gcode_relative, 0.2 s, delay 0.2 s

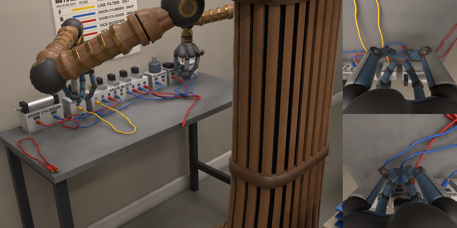R 724 -375 52, 2 0 -100, 70 71 2, 0, tips 0 -6 178, 13 5 179, 2 13 174, -13 -1 174. L 649 305 149, 5 0 -100, -71 70 -3, 33, tips 0 26 179, 26 0 179, 0 -27 179, -27 0 179. Base. Camera -836 1109 766, 69 -60 -40, -67 -74 -4

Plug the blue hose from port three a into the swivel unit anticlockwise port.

T1 G91 G1 X3.1 Y0.8 Z-0.6
T2 G91 G1 X0.0 Y0.0 Z0.0 A0.0 B0.0 C0.0 S33.2
